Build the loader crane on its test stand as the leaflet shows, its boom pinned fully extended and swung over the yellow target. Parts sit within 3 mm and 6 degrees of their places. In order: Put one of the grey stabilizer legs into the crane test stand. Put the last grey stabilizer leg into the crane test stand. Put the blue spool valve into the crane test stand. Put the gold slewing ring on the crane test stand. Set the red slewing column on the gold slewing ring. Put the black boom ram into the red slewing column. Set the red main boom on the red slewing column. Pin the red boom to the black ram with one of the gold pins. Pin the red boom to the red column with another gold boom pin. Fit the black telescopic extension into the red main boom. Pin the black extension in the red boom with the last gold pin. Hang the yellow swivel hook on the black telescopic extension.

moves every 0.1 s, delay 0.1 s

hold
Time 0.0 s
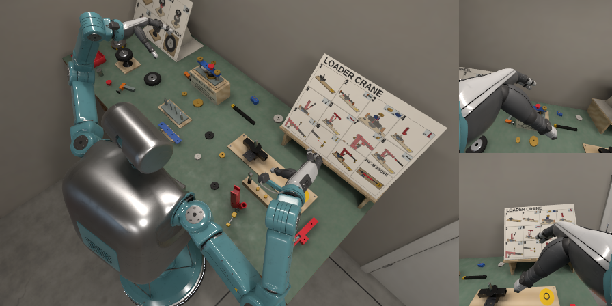C558 R545677353486564576590477537096t515488623i521606624m504606625e521712265 L441662465575564482466514407096t515512623i524395624m506394625e356696461

hold
Li501500500
Li502500500m501500500
Lm502500500
hold
hold
Li501500500
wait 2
R500498500 L500498500
R499494499e495491495 L499494499e503496500
R499489498e491483491 L499488498e504492499
R498483497e491477490 L498482497e504487497
R499479499501500500500e493474492 L499479498501500500500e503482495
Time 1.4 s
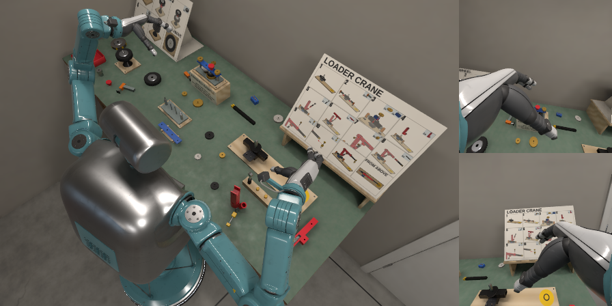C558 R544674353486564576590477537096t515488623i521606624m504606625e520708263 L440659465575564482466514407096t515512623i524395624m506394625e357694461

R500475500e497472495 L500475500e505479495
R500472499e500472497 L500472500e506477495
R500475499e500473497 L500475500e504478494
R500477500e498474496 L500477499e502479494
R500481500e498477496 L500481500e501483495
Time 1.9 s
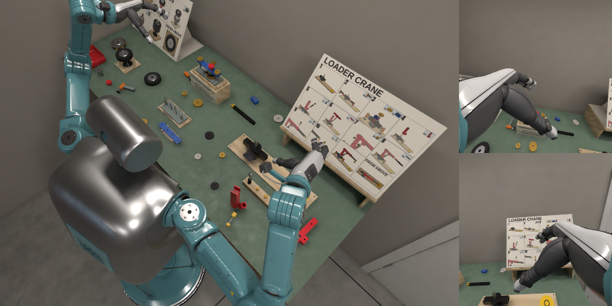C558 R544662352485563576590477537096t515488623i521606624m504606625e518694261 L440646464575564482465514407096t515512623i524395624m506394625e359683458

R500480500e499478496 L500481501e501482495
R500479500e499476496 L500479500e500480494
R500477500e499474496 L500477499e500479494
R500477501e499474497 L500477500e500479494
R500479501e500477498 L501480501e501481495
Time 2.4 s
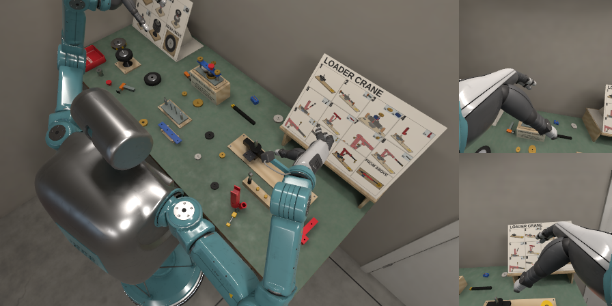C558 R544651352485563576590477537096t515488623i521606624m504606625e518682259 L440635464575564482465515407096t515512623i524395624m506394625e360673455

R500481500e500479498 L501482501e501482495
R500480500e500478497 L500480500e501481495
R500479500e499476497 L500479500e501480495
R500479501e500476498 L500479501e501480495
R501479501e500476498 L501479501e502480495
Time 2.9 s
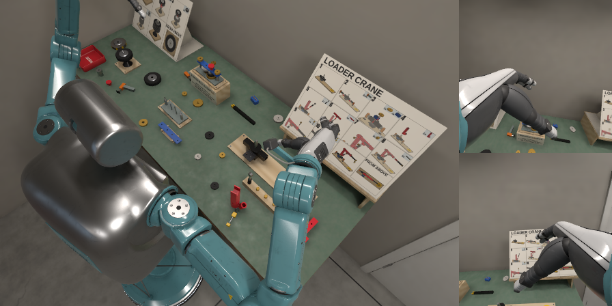C558 R544639352485563576590477537096t515488623i521606624m504606625e518669258 L440623464575564482465514407096t515512623i524395624m506394625e360662453

R501477501e500475498 L501477501e502478495
R501478500e499475498 L500479500e502480495
R500480501e500477498 L500480501e502481496
R500481501e499477498 L501481501e503482496
R501482501e498476496 L501483501499500500500e503483496
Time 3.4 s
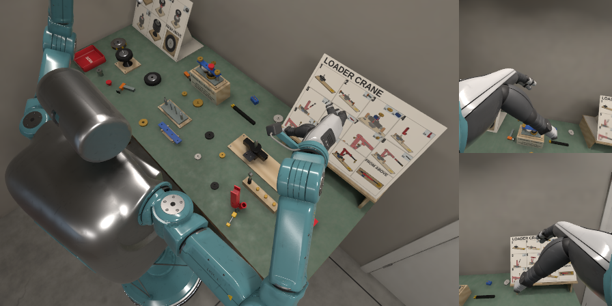C558 R544628353485563576590477537096t515488623i521606624m504606625e518657257 L440612465575564482465514407096t515512623i524395624m506394625e361651450

R501486500499500500500e495477494 L501487501e502487497
R501492501e495482495 L500492501e502492499
Re498493498 Le503498500
L501500501
hold
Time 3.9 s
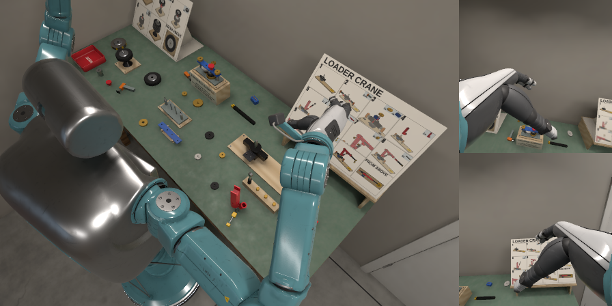C558 R545623353485564575590477537096t515488623i521606624m504606625e516647255 L440608465575564481465513407096t515512623i524395624m506394625e363646449

hold
hold
hold
L500499500 B500504498
B501513493
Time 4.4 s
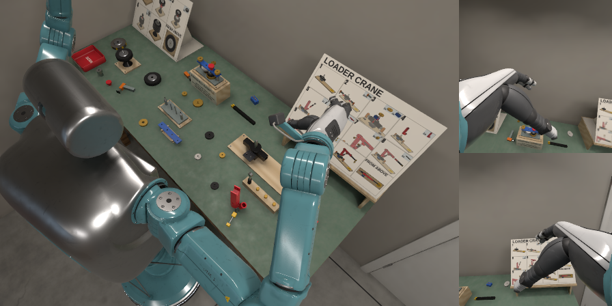C558 R545623353485564575590477537096t515488623i521606624m504606625e516648255 L441608465575564481465514407096t515512623i524395624m506394625e363646449

B502526486
B503538479
B504549473
B505556468
B505561466
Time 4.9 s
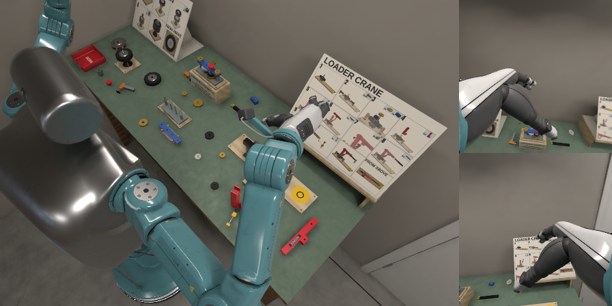C558 R531623355491564576593477530096t515488623i521606624m504606625e499648258 L436608474573564476459514410096t515512623i524395624m506394625e358646461

B505562465
B506561466
B505557468
B504551472
B504542477
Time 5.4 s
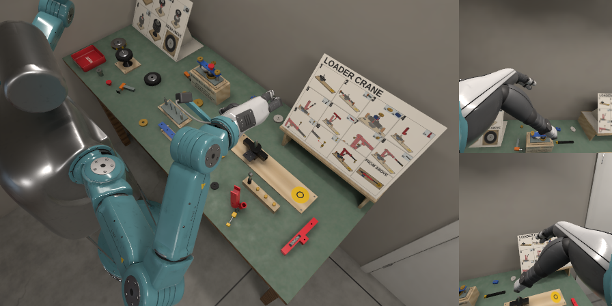C558 R508623360501564577596477518096t515488623i521606624m504606625e463648268 L428608491569564467447513416096t515512623i524395624m506394625e350646488

B503531483
B501518489
hold
hold
hold
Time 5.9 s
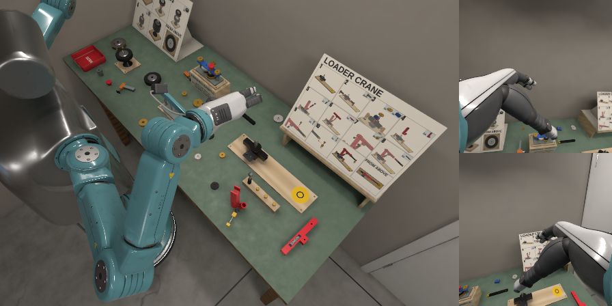C558 R499623363505564577596477513096t515488623i521606624m504606625e448648274 L426608498568564463444513419096t515512623i524395624m506394625e347646500

R500500501
hold
hold
hold
hold
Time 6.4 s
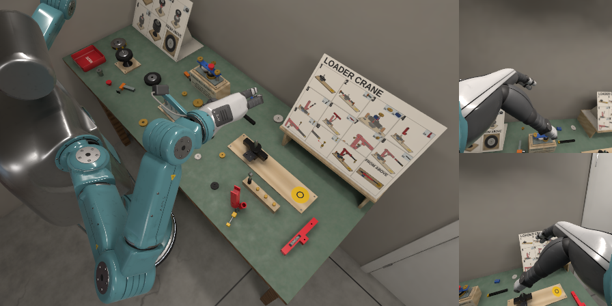C558 R500623362504564577596477514096t515488623i521606624m504606625e449648274 L427608497568564464444514418096t515512623i524395624m506394625e348646500

hold
L492515501
L485530500501500500500t500498501i500506501m500503500
L479542502502501501500t500492501i500511501m500508500
L476547502502501501500t500488501i500514501m500512500
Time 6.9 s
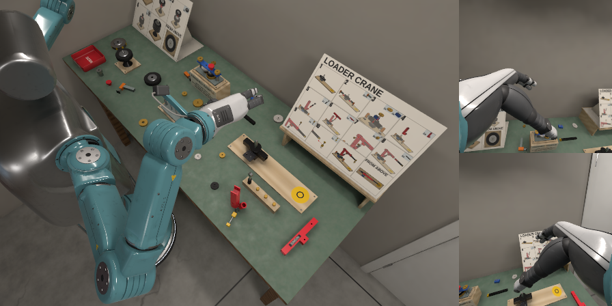C558 R500623362504564577596477514096t515488623i521606624m504606625e449648274 L423616497568564465444515419096t515511623i524398625m506395625e344652502

L476551502502501502500t500487501i500512500m500512500
L476551501i500511500m500512500
L477551502501501502500t500495499i500511500m500512500
L477551502501501502500t500497498i500511500m500512500
L478552503501501503500t500493499i500511500m500512500
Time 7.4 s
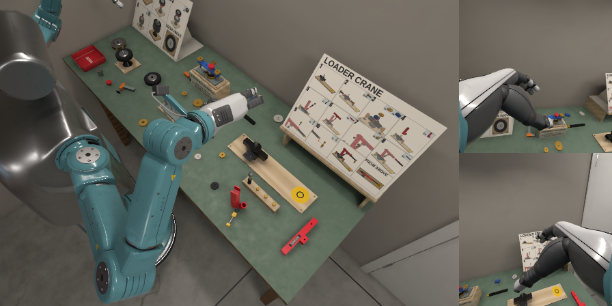C558 R500623362504564577596477514096t515488623i521606624m504606625e449648274 L412640498567566466443516420067t515496625i524416626m506413625e322671502

L479552503501500503500t500490500i500505500m500512500
L481552503501500503500t500489500i500506500m500505500
L482551502501500504500t500489500m500505500e463517479
L482552503501499505500t500498500e473524478
L483554504500498506500t501486498i499509498m500510498e480528477
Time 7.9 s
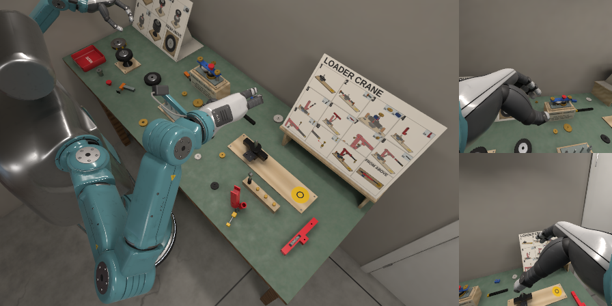C558 R500623362504564577596477514096t515488623i521606624m504606625e449648274 L401666499563570467442515420041t515484625i524428626m506426625e298682493

L483555504500498507500t500497500i500500499m501501500e483529475
L483554504501497508500t500496500i500501500m500501500
L484554503502496509500t499502501i500496501m500496501
L484554503502495510500
L484553503502495511500i500498500
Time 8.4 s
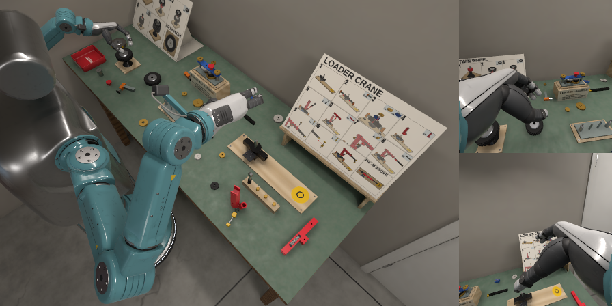C558 R500623362504564577596477514096t515488623i521606624m504606625e448648274 L391697502555579472445509417032t515478625i524430625m506430625e289696480

L483552504502494512500
L482552503503494513500
L481552503503493513500
L481552502503493513500
L481550502504493513500
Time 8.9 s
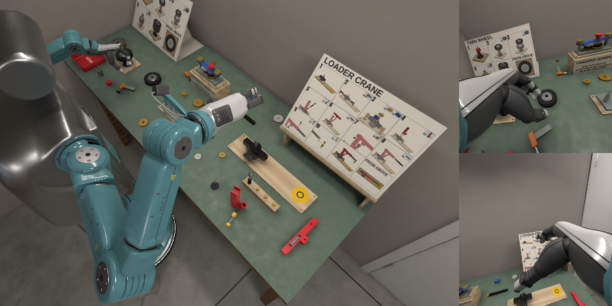C558 R500623362504564577596477514096t515488623i521606624m504606625e448648274 L381725504540590481453502412034t515478625i524429625m506429625e284703469

L484540501504494511500
L488529501503495508500
L493517501501497505500
L497508500
hold
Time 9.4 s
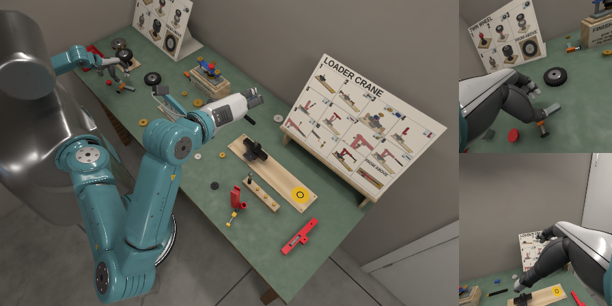C558 R500623362504564577596477514096t515488623i521606624m504606625e448648274 L374742505527595488461500408034t515478625i524429625m506429625e283707463

hold
hold
L502511498500499500500
L504522497
L505526497
L506523498501500500500
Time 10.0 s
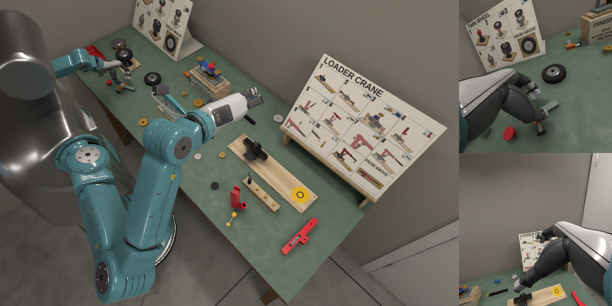C558 R500623362504564577596477514096t515488623i521606624m504606625e448648274 L375746504527596488461499408034t515478625i524429625m506429625e284709461

L505519498
L504513498
L502507499
hold
hold
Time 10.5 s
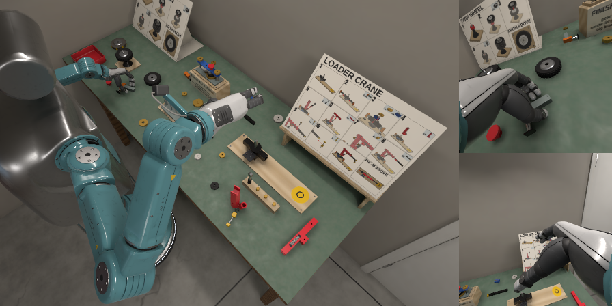C558 R500623362504564577596477514096t515488623i521606624m504606625e448648274 L377755503527596489461500408034t515478625i524429625m506429625e286713458

Lt500495499i500502500m500502500
Lt500490499i500508500m500508500
Lt500489500i500511500m500511500
Lt500495499i500501499m500502499
Lt502483495i499507498m500507497
Lt504469486i498514494m499514493
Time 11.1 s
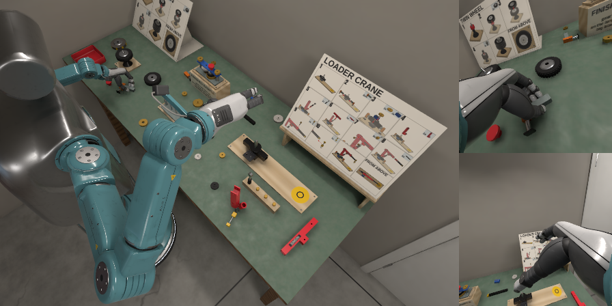C558 R500623362504564577596477514096t515488623i521606624m504606625e448648274 L377755503527596489461500408016t515468624i524436625m506437625e286713458

Lt505462480i497520493m499519491
Lt504465482i497519493m499519492
Li497519493
hold
Lt504467482i498518493m498517491
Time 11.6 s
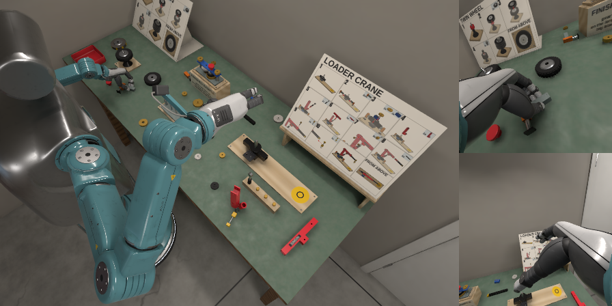C558 R500623362504564577596477514096t515488623i521606624m504606625e448648274 L377755503527596489461500408009t516463623i522438625m507439624e286713458

Lt503471485i499516494m499515492
Lt503474488i499514495m499513494
L500500500t502476489m500512494
Lt502477490i499512496m499512495
Lt501478491m500511495
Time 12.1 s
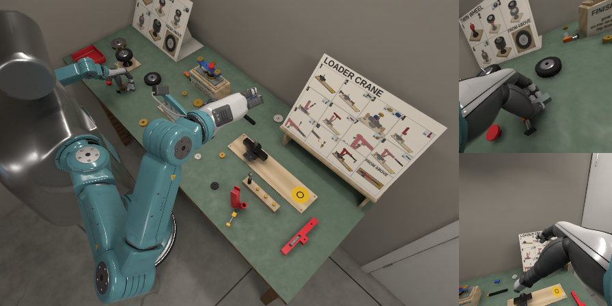C558 R500623362504564577596477514096t515488623i521606624m504606625e448648274 L377755503527596489461500408010t516463623i523438625m506439624e286713458

Lt501479491i499511496
Lt501480491m500510495
Lt501480492i498510497
Ri501500500
Ri502500500m501500500 Lm499510496
Rm502500500
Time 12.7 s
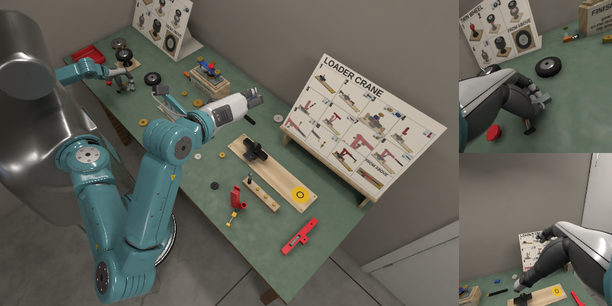C558 R500623362504564577596477514096t515488623i522605624m504606625e448648274 L377755503527596489461500408010t516464623i524438625m507439624e286713458

hold
Ri501500500
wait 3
L500488500t501479491m499511495
L501476500e498492512
L506469501502501500500
L514468501504502499500t502478491i498511496
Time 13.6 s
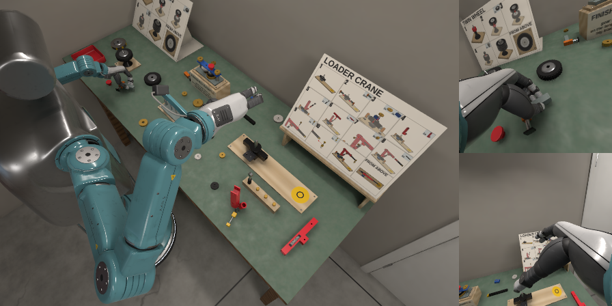C558 R500623362504564577596477514096t515488623i524605624m506606625e449648274 L377750503527596489462500408010t515464623i523438625m506439624e286712460

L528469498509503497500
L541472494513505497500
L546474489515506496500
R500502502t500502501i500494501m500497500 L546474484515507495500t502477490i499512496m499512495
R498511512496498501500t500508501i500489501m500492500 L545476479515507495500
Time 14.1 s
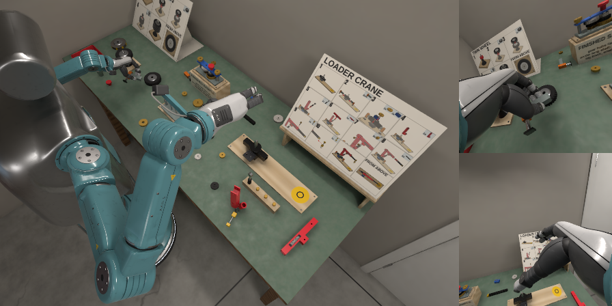C558 R500623362504564577596477514096t515488623i524605624m506606625e449648274 L393735501531595504456518412010t515464623i523438625m506439624e298716466

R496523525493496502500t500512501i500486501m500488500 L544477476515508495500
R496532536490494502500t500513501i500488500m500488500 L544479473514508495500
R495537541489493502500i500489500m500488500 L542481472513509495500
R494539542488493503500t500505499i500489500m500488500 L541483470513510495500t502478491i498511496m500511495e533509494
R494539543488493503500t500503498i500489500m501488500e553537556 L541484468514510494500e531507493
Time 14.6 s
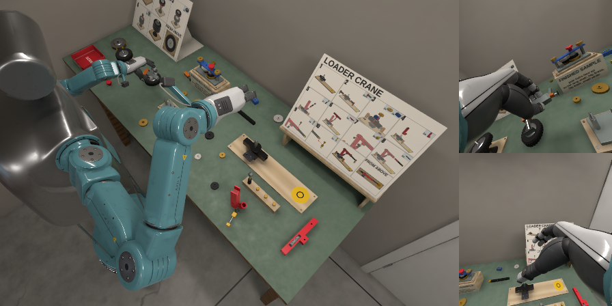C558 R498635376497574568595482524071t515503626i524587626m506591625e460651282 L416723489541588523447543427010t515464623i524438625m506439625e318725464

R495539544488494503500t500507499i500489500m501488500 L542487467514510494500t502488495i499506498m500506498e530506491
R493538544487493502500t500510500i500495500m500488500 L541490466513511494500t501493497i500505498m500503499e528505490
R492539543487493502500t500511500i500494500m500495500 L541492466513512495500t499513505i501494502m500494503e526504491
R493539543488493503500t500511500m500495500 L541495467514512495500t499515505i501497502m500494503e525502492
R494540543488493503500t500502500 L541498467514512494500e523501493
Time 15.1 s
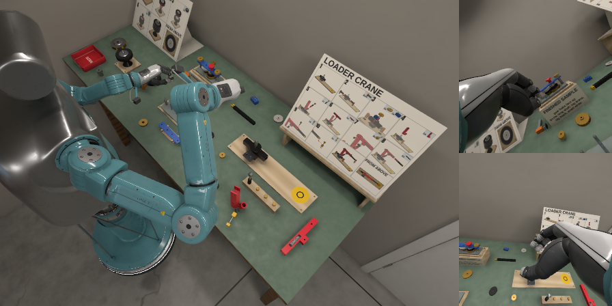C558 R494656397486586548592494538046t515513625i524574626m506574625e480665310 L438716472554577535441564451000t516453620i523443623m506445622e334728460

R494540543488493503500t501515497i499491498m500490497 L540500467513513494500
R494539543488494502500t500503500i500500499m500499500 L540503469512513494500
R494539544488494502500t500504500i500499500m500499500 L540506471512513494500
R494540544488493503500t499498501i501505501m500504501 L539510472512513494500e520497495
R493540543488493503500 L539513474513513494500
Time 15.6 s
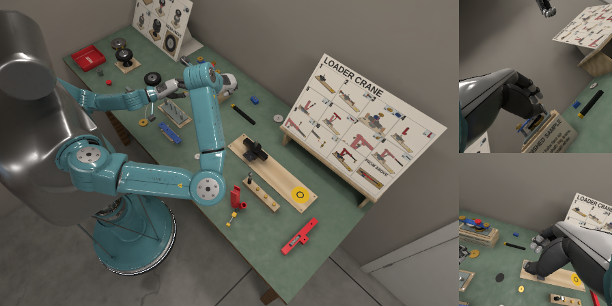C558 R491677419476594526587509549031t516523624i523569625m507569625e485672334 L460716456569561538441578482010t515466624i524441625m506440625e346728455

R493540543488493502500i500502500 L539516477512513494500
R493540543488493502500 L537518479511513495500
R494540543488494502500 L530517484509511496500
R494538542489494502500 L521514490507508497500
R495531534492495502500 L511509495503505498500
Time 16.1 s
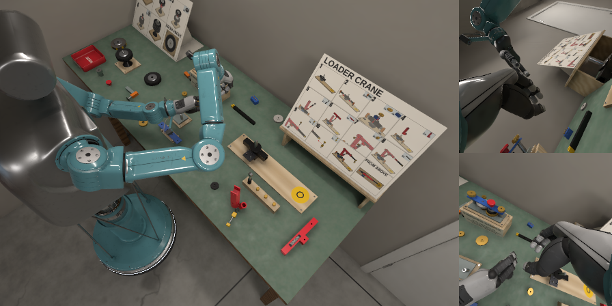C558 R487696439470595503580524555034t515522624i524571625m507571625e482675360 L479722444581547534447584510010t515466624i524441625m506440625e357727449

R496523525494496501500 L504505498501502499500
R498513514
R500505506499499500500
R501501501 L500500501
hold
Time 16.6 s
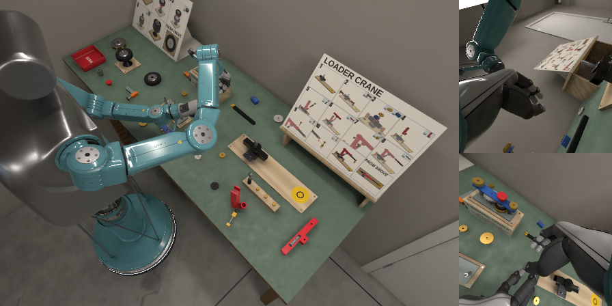C558 R485709452468594488575533557034t515522624i524572625m507571625e476676373 L483725442585543531450585517010t515466624i524441625m506440625e359726447

hold
hold
hold
L485501505498499501500e486503507
L469501512496497502500e471507513
L457502517495496502500e460508516
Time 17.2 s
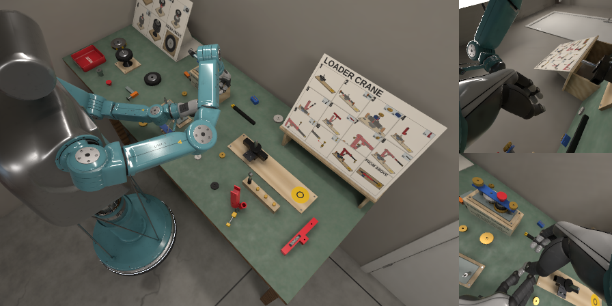C558 R485709452468594488575533557034t515522624i524572625m507571625e477676373 L483725442584544531450585517010t515466624i524441625m506440625e357727448

L452502519494496502500t500503500i500496500m500496500e456506517
L450502521493495503500t500509500i500491500m500491500
L450501522492494503500t500511500i500489500m500489500
L450500524491493503500
L451499525491492504500e455493514
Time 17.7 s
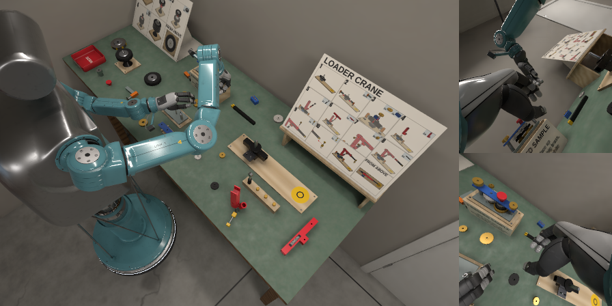C558 R485709452468594488575533557034t515522624i524572625m507571625e477676373 L456726453579552532445583502025t515473624i524433625m506433625e335729457

L452498527490491504500e458490515
L454498529489490504500e459487514
L456497532488490505500e463485514
L460495533487489506500e468482516
L466495533486488506500e477482517
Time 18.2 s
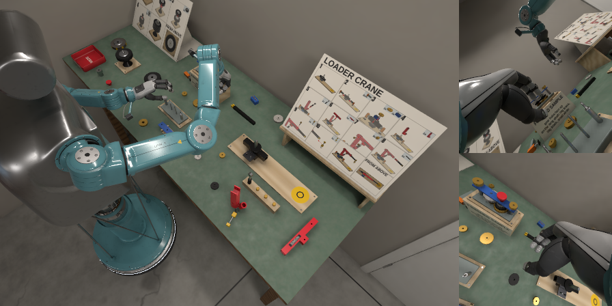C558 R485709452468594488575533557034t515522624i524572625m507571625e477675373 L431726467570564532440577477033t515477624i524429625m506429625e313724464

L472494533486488506500
L479493531486489506500
L485492530486489507500
L491493529485489507500
L495494528485490508500
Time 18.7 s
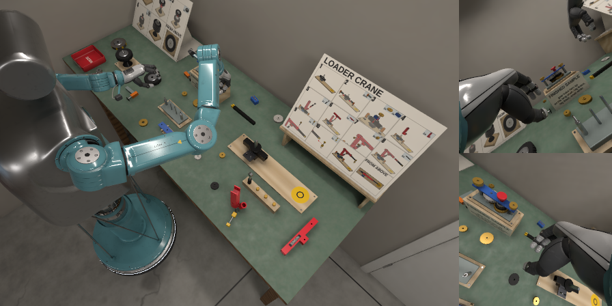C558 R485709452468594488575533557034t515522624i524572625m507571625e477676373 L417723483555579526439560448033t515478624i524429625m506429625e305715473

L497496527485492508500
L497498526485493508500
L492503524485494510500e506483518
L485508522485496511500
L473514518487499511500
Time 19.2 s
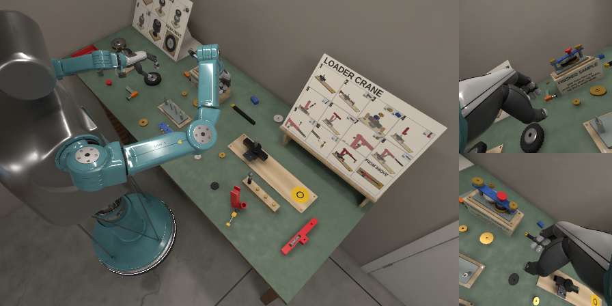C558 R485709452468594488575533557034t515522624i524572625m507571625e477676373 L414723496540591510441533426033t515478624i524429625m506429625e310708482

L462520513489501511500
L455523508492503511500
L452524505495504510500
L451524502497504509500
L453523501498504507500
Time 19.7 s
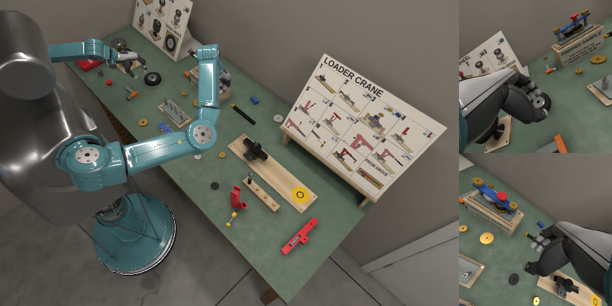C558 R485709452468594488575533557034t515522624i524572625m507571625e476676373 L396731502523597493437510423033t515478624i524429625m506429625e294693485

L462518500498504506500
L473512499499503504500
L485507499
L494503500500500501500
L498501500500500501500
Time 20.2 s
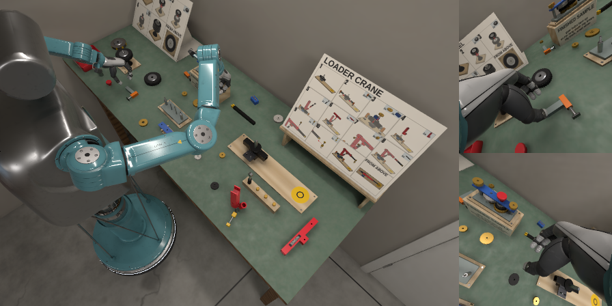C558 R485709452468594488575533557034t515522624i524572625m507571625e476676373 L376741502512599490431501427033t515478624i524429625m506429625e283672486

hold
hold
hold
L502511499
L503522498
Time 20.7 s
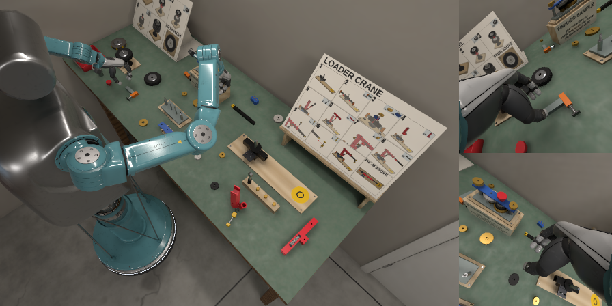C558 R485709452468594488575533557034t515522624i524572625m507571625e477676373 L376742502511599490431500427033t515478624i524429625m506429625e283672486

L503527497
L503526498
L502520498
L502514498
L501507499
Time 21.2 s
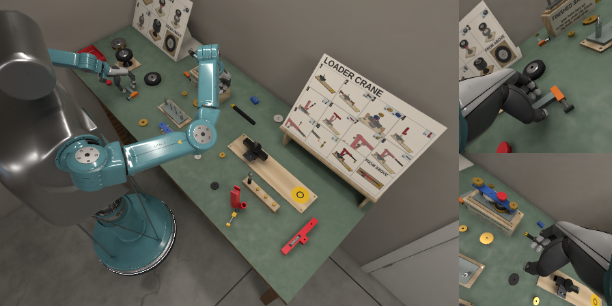C558 R485709452468594488575533557034t515522624i524572625m507571625e476676373 L377753501511599489431500427033t515478624i524429625m506429625e284686482

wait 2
Lt500497500i500502500m500502500
Lt500492500i500508500m500508500
Lt500491500i500509500m500508500
Lt501490498i499504499m500504499
Lt500500501i500501500m500501500
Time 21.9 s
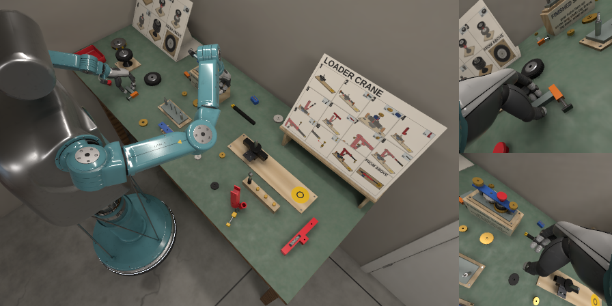C558 R485709452468594488575533557034t515522624i524572625m507571625e476675373 L377755500511599490431500427021t515471624i524435625m506435625e284688481

Lt500498500i500503500m500504500
Li500503501m500503501
Li500502500m500502500
Lt501483495i499507498m500506497
Lt503471488i498513495m500512494
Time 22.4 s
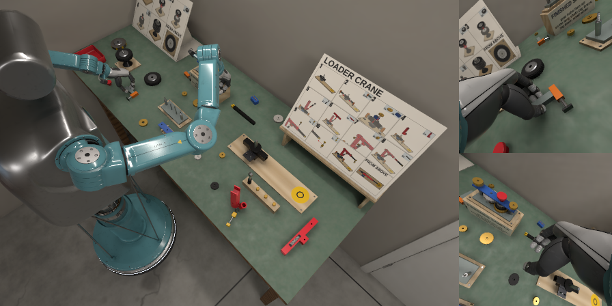C558 R485709452468594488575533557034t515522624i524572625m507571625e476675373 L377755500511599490431500427014t515468624i524438626m506438625e284688481

Lt504468485i498515494m499514493
Lt504471487i497516494m499515493
Lt503474489i497515495m499514494
Lt503477490i498513495m500512494
Lt502479492i499511496m499510496
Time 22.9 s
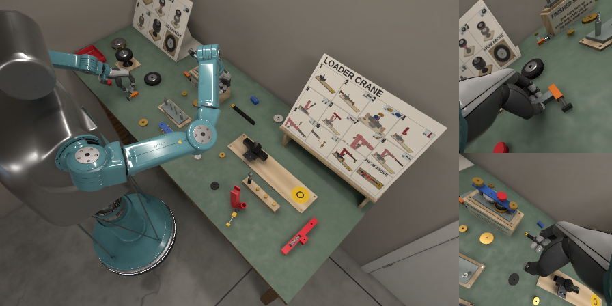C558 R485709452468594488575533557034t515522624i524572625m507571625e476675373 L377755500511599490431500427010t515464624i523439625m506439624e284688481

Lt502483494i499509497m499508497
Lt501485495i499507497m499506497
Lt501488496i499506498m500506498
Lt501489497
Lt501488496
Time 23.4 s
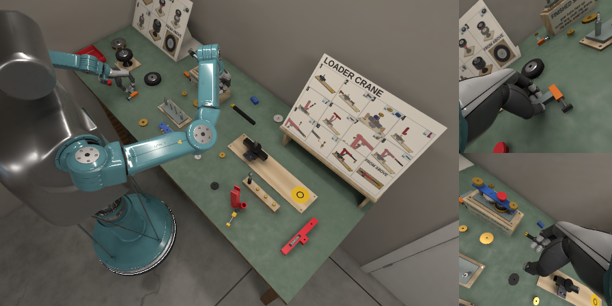C558 R485709452468594488575533557034t515522624i524572625m507571625e476675373 L377755500511599490431500427011t515465624i524439625m506439625e284688481

R498500499502498500500 L500493500t502486496i499507498m499507497
R495499497506495500500 L500481500
R492499495510492501500 L504472498499502499500t501487496m500506497
R491499494513490501500 L511470493497506497500
R489500493514488501500 L518475489495511494500t501489496i499506498m500505498
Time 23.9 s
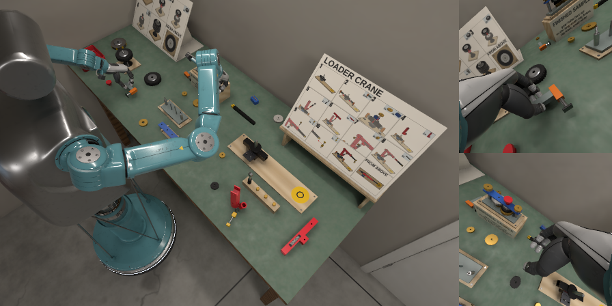C558 R483709451468595494571528564034t515522624i524572625m507571625e478678368 L378748500512599489431500428011t516465624i524439625m506439625e284683483

R488499493514488501500 L524483486494515492500
R488498494514488500500 L528489484494516491500t501490497
R487498494514488500500e503512472 L530490483494516491500t501488496
R487499493514488500500 L529490483494517491500t501486495i498507497m500506497
R487499493514489500500 L529491483494517490500m500507497
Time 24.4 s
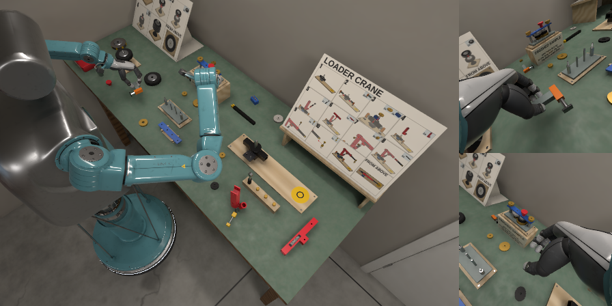C558 R476708448467594513553507584034t515522624i524572625m507571625e480686354 L392739491520594474414505450011t515466624i524439625m506439625e288685486

R487498494515489499500 L529491483493517490500t502485495i499508497
R486499495514488499500 L529491483493517491500t502481493i499510497m499509496
R486500495514488499500 L529490483494516491500t502479492i499511497m499510496
R485501495514487500500 L530491482494516491500
R485501495514487500500 L530491482494517491500
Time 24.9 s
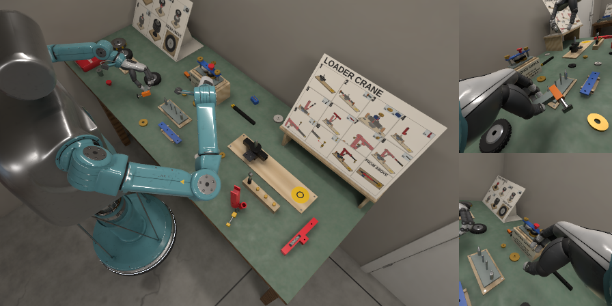C558 R469707446465589529534483592034t515522624i524572625m507571625e479693342 L407734481525587457404516476010t515465624i524440625m506440624e299695488

R485501496513487500500 L530491483494517490500t502481494i498509497m499509497
R485501497513487500500 L530491483493517490500t502483494i498508497m499508497
R484501497513487500500 L529491483493516491500t502485495i498507497m500507497
R485502497513487500500 L530491483494516491500t502487496i499506498m500505498
R485502497513487500500 L530491483494516491500t502489496i499505498m500504498
